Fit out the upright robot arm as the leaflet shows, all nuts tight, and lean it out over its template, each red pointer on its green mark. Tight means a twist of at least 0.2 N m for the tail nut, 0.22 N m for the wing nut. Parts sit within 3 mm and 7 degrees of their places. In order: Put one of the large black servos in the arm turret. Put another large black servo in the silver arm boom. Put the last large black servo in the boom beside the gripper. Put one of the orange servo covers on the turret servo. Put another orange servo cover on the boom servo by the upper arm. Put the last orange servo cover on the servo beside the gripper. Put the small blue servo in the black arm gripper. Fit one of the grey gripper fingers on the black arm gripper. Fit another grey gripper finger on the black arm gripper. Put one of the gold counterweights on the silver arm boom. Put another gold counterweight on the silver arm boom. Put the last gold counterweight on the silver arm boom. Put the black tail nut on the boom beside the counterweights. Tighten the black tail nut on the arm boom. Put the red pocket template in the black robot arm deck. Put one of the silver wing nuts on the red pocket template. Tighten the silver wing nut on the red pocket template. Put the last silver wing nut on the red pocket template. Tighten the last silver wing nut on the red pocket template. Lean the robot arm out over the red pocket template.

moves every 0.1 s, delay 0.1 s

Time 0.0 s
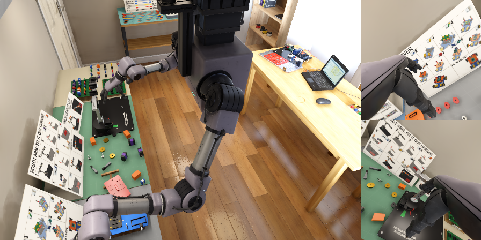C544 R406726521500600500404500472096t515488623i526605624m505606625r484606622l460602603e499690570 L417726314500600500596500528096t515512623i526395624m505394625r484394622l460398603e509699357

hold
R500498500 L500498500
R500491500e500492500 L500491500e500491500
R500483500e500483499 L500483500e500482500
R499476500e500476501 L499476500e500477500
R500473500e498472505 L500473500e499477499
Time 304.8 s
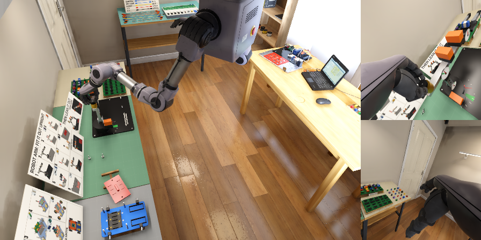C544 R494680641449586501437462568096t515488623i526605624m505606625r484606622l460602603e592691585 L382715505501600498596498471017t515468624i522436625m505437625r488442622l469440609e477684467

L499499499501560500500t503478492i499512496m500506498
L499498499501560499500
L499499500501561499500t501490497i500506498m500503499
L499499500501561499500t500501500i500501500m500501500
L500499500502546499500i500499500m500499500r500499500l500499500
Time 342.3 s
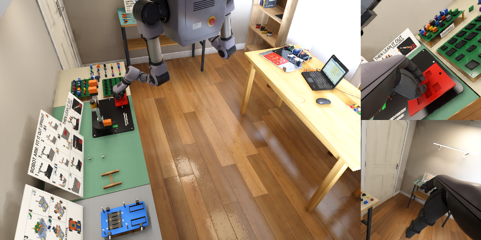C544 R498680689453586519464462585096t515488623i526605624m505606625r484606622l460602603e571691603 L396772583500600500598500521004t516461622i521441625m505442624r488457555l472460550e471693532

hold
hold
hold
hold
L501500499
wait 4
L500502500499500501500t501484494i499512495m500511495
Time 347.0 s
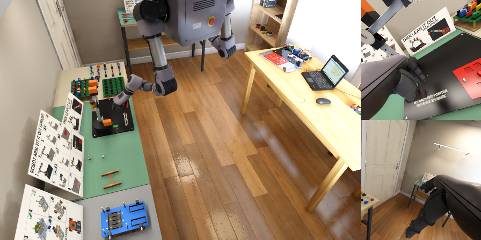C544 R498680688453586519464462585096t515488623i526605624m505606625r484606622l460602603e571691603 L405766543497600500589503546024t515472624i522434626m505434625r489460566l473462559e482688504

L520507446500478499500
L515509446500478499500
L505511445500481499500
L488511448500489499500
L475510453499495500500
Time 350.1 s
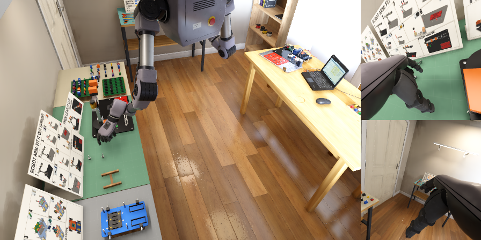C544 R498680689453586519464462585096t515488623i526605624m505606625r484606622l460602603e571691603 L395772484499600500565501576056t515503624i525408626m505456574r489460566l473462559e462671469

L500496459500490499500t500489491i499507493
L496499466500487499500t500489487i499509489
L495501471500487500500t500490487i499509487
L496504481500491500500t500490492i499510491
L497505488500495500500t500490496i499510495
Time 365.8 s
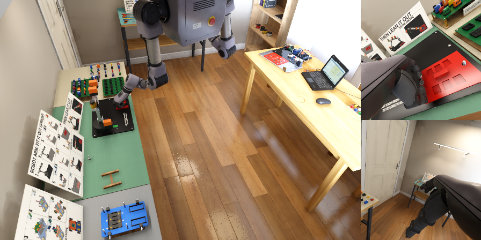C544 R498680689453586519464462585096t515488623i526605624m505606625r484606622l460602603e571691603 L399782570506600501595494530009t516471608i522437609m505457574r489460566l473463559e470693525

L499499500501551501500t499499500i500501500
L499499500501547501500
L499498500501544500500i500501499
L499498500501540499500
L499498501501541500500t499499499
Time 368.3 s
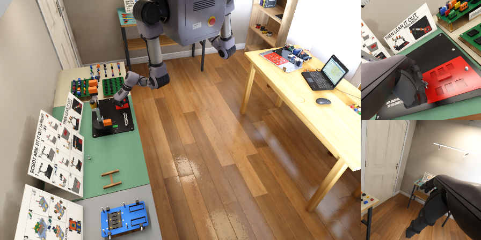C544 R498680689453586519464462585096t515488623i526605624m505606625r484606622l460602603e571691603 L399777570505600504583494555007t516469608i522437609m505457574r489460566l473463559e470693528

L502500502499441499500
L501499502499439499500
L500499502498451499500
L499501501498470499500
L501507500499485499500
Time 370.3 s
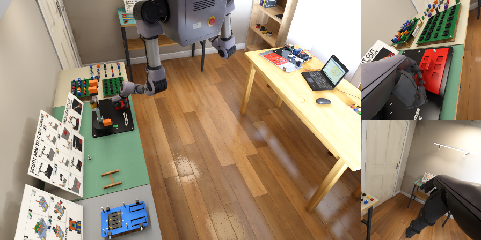C544 R498680689453586519464462585096t515488623i526605624m505606625r484606622l460602603e571691603 L398782570505600496586494450009t515470609i522437610m505457574r489460566l473463559e469692511

L499496501501540500500
L499497502501542499500
L499498502501545499500
L500500502501549499500i500502499
L500501503500551499500
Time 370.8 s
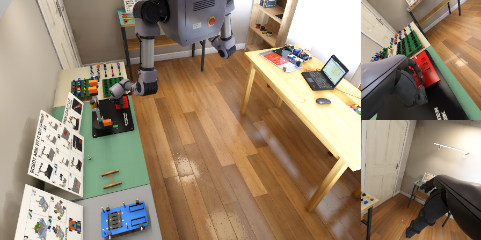C544 R498680689453586519464462585096t515488623i526605624m505606625r484606622l460602603e571691603 L398781570501600494528494404008t515470609i522437610m505457574r489460566l473463559e456690504

L501497502501519499500
L501492500501478499500
L503491497500456499500t500498499i500499500
L501491499500452500500t501500500
L500493500500454501500
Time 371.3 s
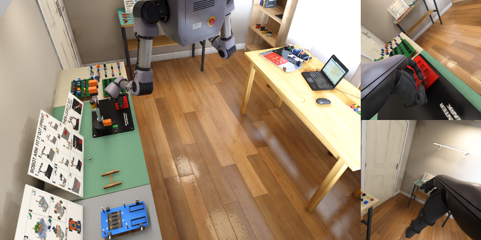C544 R498680688453586519464462585096t515488623i526605624m505606625r484606622l460602603e571691603 L398779570502600494522494403007t515469608i522439609m505457574r489460566l473463559e454690503

L501496500500454501500
L501499500500455501500
L501500500500456502500
L502500500500453502500
L503500500500451501500
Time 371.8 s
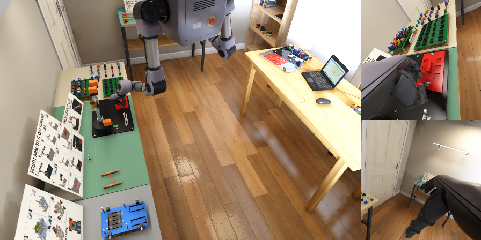C544 R498680689453586519464462585096t515488623i526605624m505606625r484606622l460602603e571691603 L398777569506600497587494450008t516470609i522438609m505457574r489460566l473463559e470692509

L501500500499447501500
L501500501499442501500
L501500501499442501500
L501499500499441500500
L501499501499440500500
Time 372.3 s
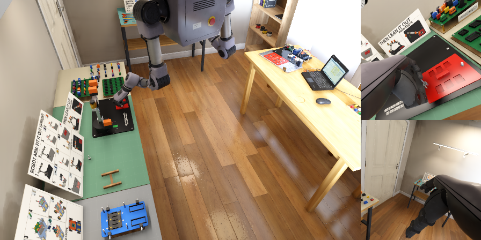C544 R498680689453586519464462585096t515488623i526605624m505606625r484606622l460602603e571691603 L399777570505600503590494544008t516470609i522438609m505457574r489460566l473463559e471693526

L501499502498441500500
L502499502498441499500
L501499502499443499500
L500500502499458499500
L500502501499477499500
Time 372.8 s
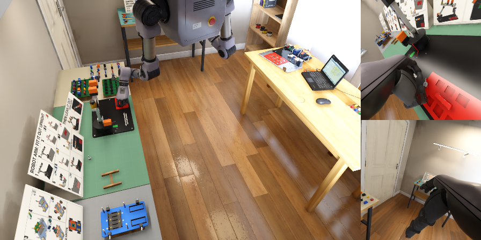C544 R498680689453586519464462585096t515488623i526605624m505606625r484606622l460602603e571691603 L400777570499600506503494600008t516470609i522438609m505457574r489460566l473463559e455692545

L500508500499490499500
L500512500
L500509501
hold
hold
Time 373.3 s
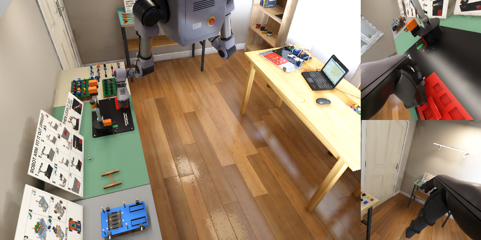C544 R498680689453586519464462585096t515488623i526605624m505606625r484606622l460602603e571691603 L400781571499600505482495598008t516470609i522438609m505457574r489460566l473463559e449690550

hold
L500501499500524500500
L500501498500549500500
L502501497500560500500
L499500498500561500500
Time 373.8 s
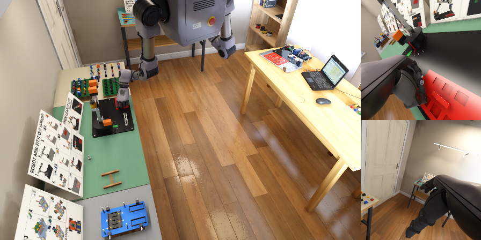C544 R498680689453586519464462585096t515488623i526605624m505606625r484606622l460602603e571691603 L400782570502600505527495596008t516470609i522438609m505457574r489460566l473463559e455691546

L498500498500561500500t499500500
L498500499501561501500
L498500499501562501500
L498499500501560501500
L498499501501556500500
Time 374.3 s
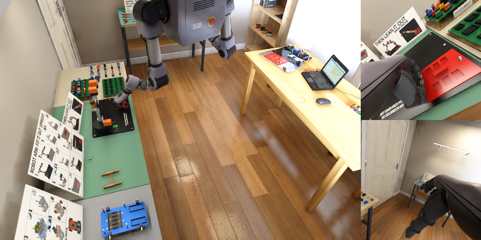C544 R498680689453586519464462585096t515488623i526605624m505606625r484606622l460602603e571691603 L399782569506600500598494519008t516470609i522437609m505457574r489460566l473463559e470693525

L498499501501550500500t499499499i500501500
L499498501501546500500
L499497501501542500500
L499497501501540500500
L499497502501540500500
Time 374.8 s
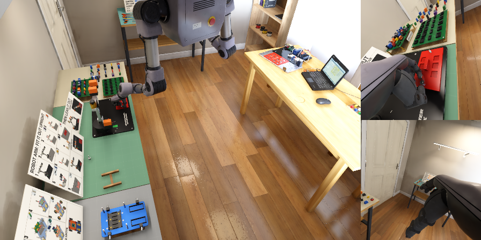C544 R498680689453586519464462585096t515488623i526605624m505606625r484606622l460602603e571691603 L398781570504600496578494438008t515470608i522437610m505457574r489460566l473463559e468692510

L500498502501542500500
L500499502500543499500t500499500i500502499
L500500502500546499500
L500502502500551499500
L500500501501538499500t501500500
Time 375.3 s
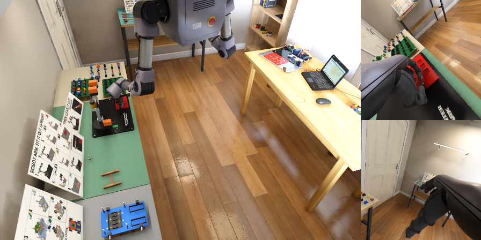C544 R498680689453586519464462585096t515488623i526605624m505606625r484606622l460602603e571691603 L398781571500600494510494401008t515470608i522437610m505457574r489460566l473463559e454690505

L500495500500498499500
L500492498499464499500t500499500
L501492498500453499500i500499500
L500493498501452500500
L501495499500454501500
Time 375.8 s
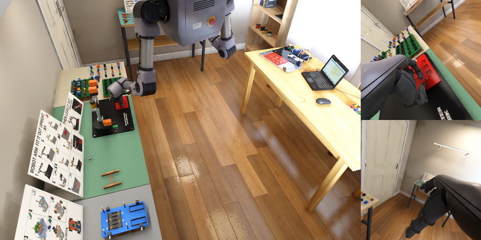C544 R498680689453586519464462585096t515488623i526605624m505606625r484606622l460602603e571691603 L398778570502600495537494407007t516469608i522438609m505457574r489460566l473463559e456690503

L502498499499454501500t500501500
L502500499499456501500
L501501499500455501500
L502501500500451501500
L502500500499449501500
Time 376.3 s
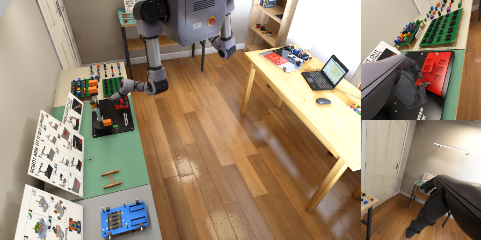C544 R498680689453586519464462585096t515488623i526605624m505606625r484606622l460602603e571691603 L399777570506600499594494466008t516470608i522437609m505457574r489460566l473463559e470692510

L501500500499445501500
L501500500499441501500
L502500501499441501500
L502499501498440501500
L501499501498440500500
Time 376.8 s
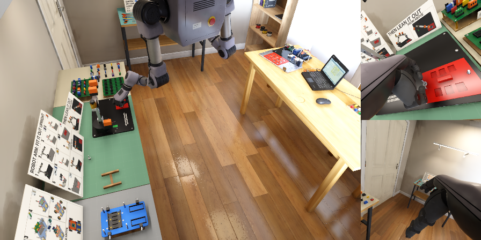C544 R498680689453586519464462585096t515488623i526605624m505606625r484606622l460602603e571691603 L400777570505600505578493562008t516470608i522437609m505457574r489460566l473463559e470693528

L501499502498440500500
L500499502498441500500
L500499501498449499500
L499500500498467499500
L501505499499484499500
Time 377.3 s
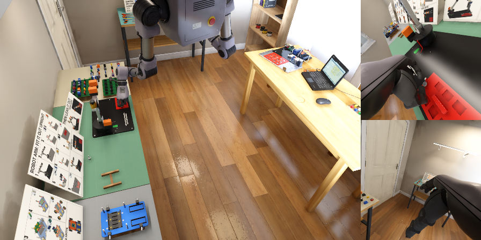C544 R498680689453586519464462585096t515488623i526605624m505606625r484606622l460602603e571691603 L400777571499600506491494599008t516470608i522437609m505457574r489460566l473463559e454691546

L501510500499494500500
L500511500499509500500
L500507499500534500500
L500503498500553500500
L501501497500561500500
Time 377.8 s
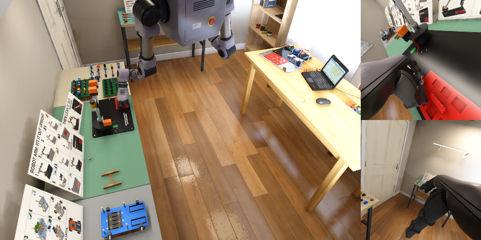C544 R498680689453586519464462585096t515488623i526605624m505606625r484606622l460602603e571691603 L400782571501600505513495599008t516470608i522437609m505457574r489460566l473463559e453691548

L499500499500562500500
L498500499500561501500t499499500i500501500
L498499500501560501500
L498499500501562500500
L498499500501560501500i500501500
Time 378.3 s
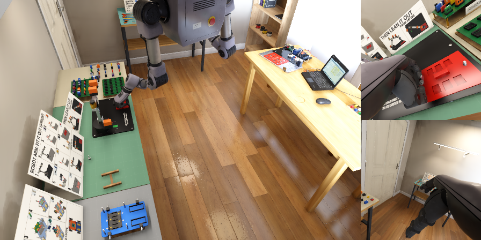C544 R498680689453586519464462585096t515488623i526605624m505606625r484606622l460602603e571691603 L399782570506600501595494532008t515470609i522437610m505457574r489460566l473463559e469693528

L499499501501553501500
L499499501501548500500
L499498501501544500500i500502500
L498497500501541500500
L499496500501540500500
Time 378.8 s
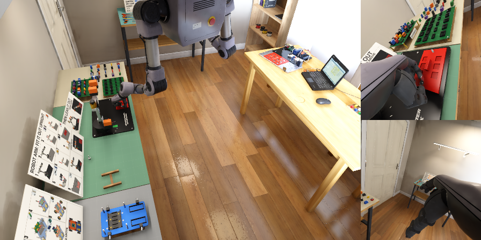C544 R498680689453586519464462585096t515488623i526605624m505606625r484606622l460602603e571691603 L398782570505600496583494444008t515470609i522437610m505457574r489460566l473463559e469692512

L499497501500540500500i500502499
L499498502500543500500
L500499502500544499500
L500501502500548499500i500501499
L501503502500551498500t500499499
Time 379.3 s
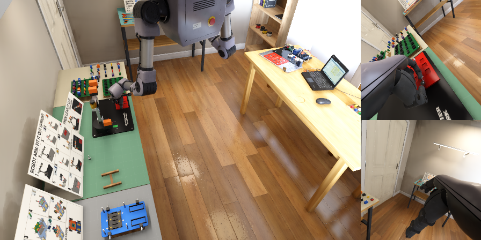C544 R498680689453586519464462585096t515488623i526605624m505606625r484606622l460602603e571691603 L398781570500600494522494403008t515470609i522438610m505457574r489460566l473463559e456691505

L500499501501524498500i500501499
L500493499500482499500
L502492497499456499500i500499500
L502492498500451500500
L500493499501454501500
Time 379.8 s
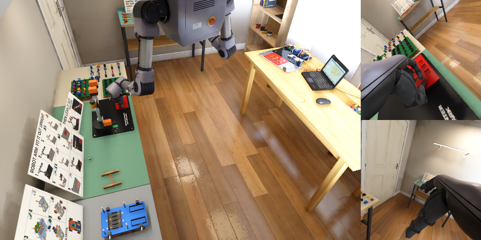C544 R498680689453586519464462585096t515488623i526605624m505606625r484606622l460602603e571691603 L398779570502600494529494404007t515469608i522438609m505457574r489460566l473463559e454690504

L501496499500456501500
L502499499500457501500
L502500499499456501500
L502500499499453501500
L501500500499451501500
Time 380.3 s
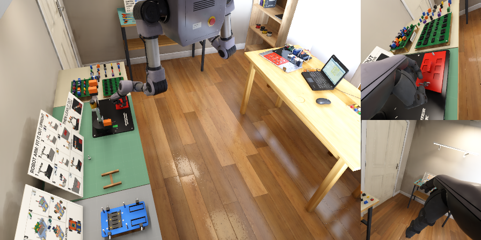C544 R498680688453586519464462585096t515488623i526605624m505606625r484606622l460602603e571691603 L399777569506600497589494455007t515469608i522437609m505457574r489460566l473463559e469691508

L502500500499448501500
L502500501499443501500
L501500501499440501500
L501500501499439501500
L501499501498440501500
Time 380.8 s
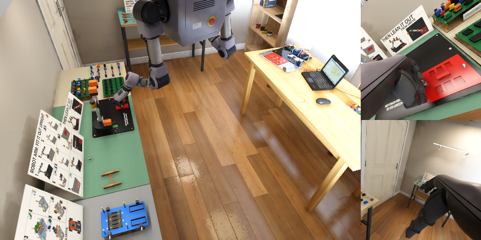C544 R498680689453586519464462585096t515488623i526605624m505606625r484606622l460602603e571691603 L400778570505600504586493550007t515469608i522437609m505457574r489460566l473463559e471693525

L501499502498440500500
L501499502499441500500
L501498502498441500500
L500499501498454499500
L499501501498473499500
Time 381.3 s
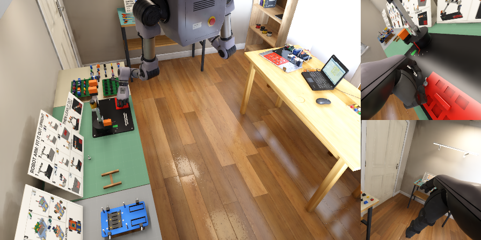C544 R498680689453586519464462585096t515488623i526605624m505606625r484606622l460602603e571691603 L400778571499600506499494600007t515469608i522437609m505457574r489460566l473463559e456692545

L501507499499487499500
L500512500
L500510499
L500504499
hold
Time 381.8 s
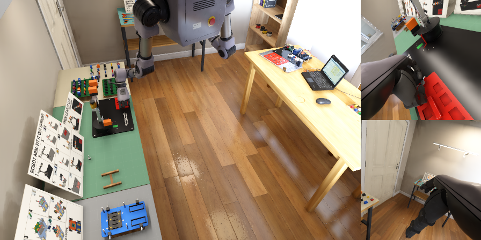C544 R498680689453586519464462585096t515488623i526605624m505606625r484606622l460602603e571691603 L400782571499600505482495598007t515469608i522437609m505457574r489460566l473463559e449690550

hold
L500500500500525500500
L500500499500549500500
L502501497500559500500
L499500498500561501500
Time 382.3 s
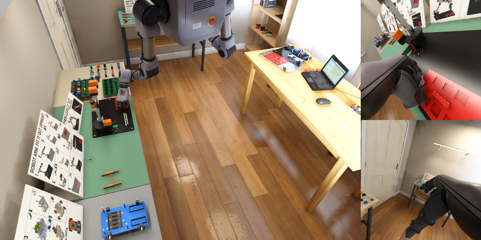C544 R498680689453586519464462585096t515488623i526605624m505606625r484606622l460602603e571691603 L400782570502600505526494596007t516469608i522437609m505457574r489460566l473463559e455691546

L498500498500561501500
L498500499500561501500t500500501
L497500500501562501500
L498500500501561500500
L498499501501555500500i500501501
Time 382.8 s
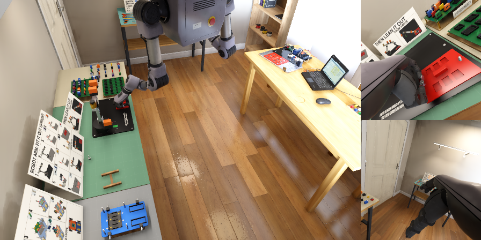C544 R498680688453586519464462585096t515488623i526605624m505606625r484606622l460602603e571691603 L399782570506600500598494519008t516470609i522437609m505457574r489460566l473463559e470693525

L498499501501550500500
L499498501501547500500
L499497501501543500500
L499497501501540500500t499499499i500501499
L499498501501540500500
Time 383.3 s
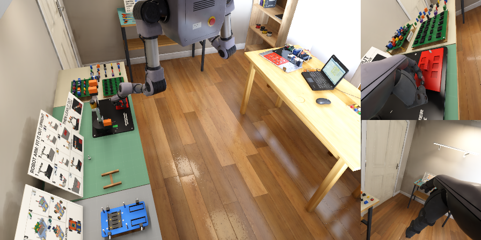C544 R498680689453586519464462585096t515488623i526605624m505606625r484606622l460602603e571691603 L398781570505600496578494438009t516470609i522437611m505457574r489460566l473463559e468692510

L499498501501542500500
L499498502500544500500i500502499
L500500502500546499500i500502499
L500502502500551499500
L500500501500537499500i500501499
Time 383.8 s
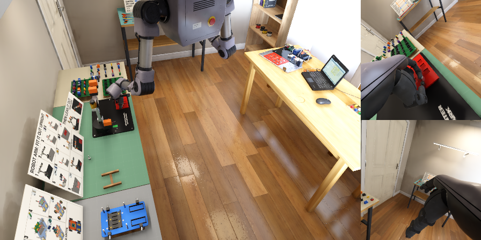C544 R498680689453586519464462585096t515488623i526605624m505606625r484606622l460602603e571691603 L398781571500600494510494401008t515470608i522438610m505457574r489460566l473463559e454690505

L500495500500498499500
L501492498500464499500i500499500
L502492497500453499500
L501493498500452500500
L500495499500453500500t501500500
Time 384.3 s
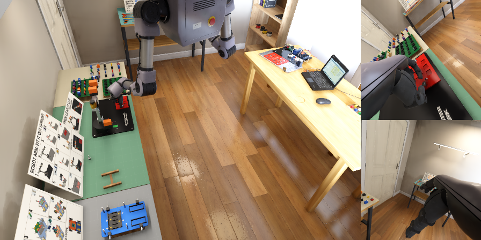C544 R498680689453586519464462585096t515488623i526605624m505606625r484606622l460602603e571691603 L398778570502600495537494407007t515469608i522438609m505457574r489460566l473463559e456690503

L502498499500454501500
L502500499499455501500
L502500500499454501500
L501500500499452501500
L502501500499448501500
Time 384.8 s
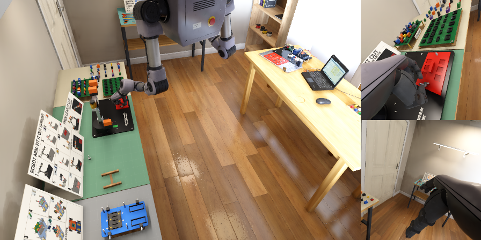C544 R498680689453586519464462585096t515488623i526605624m505606625r484606622l460602603e571691603 L399777570506600498594493465007t516469608i522438609m505457574r489460566l473463559e471692510

L502501500499444501500
L501500501499441502500
L501499501499441501500
L501499501499440501500
L501499501498440500500
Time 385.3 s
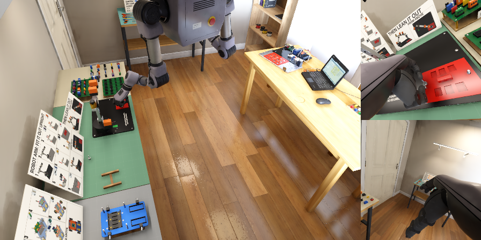C544 R498680689453586519464462585096t515488623i526605624m505606625r484606622l460602603e571691603 L400777570505600505578493562007t516469608i522438609m505457574r489460566l473463559e470693528

L501499502498439500500
L500498502498441500500
L500499501498448499500
L500501500498466499500
L501505500498484499500
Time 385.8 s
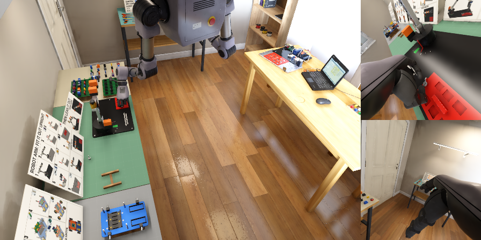C544 R498680689453586519464462585096t515488623i526605624m505606625r484606622l460602603e571691603 L400778571499600506490494599007t516469608i522438609m505457574r489460566l473463559e454691546

L501511500
L499511500500510500500
L500507498500534500500
L501502498500552500500
L500500498500559500500
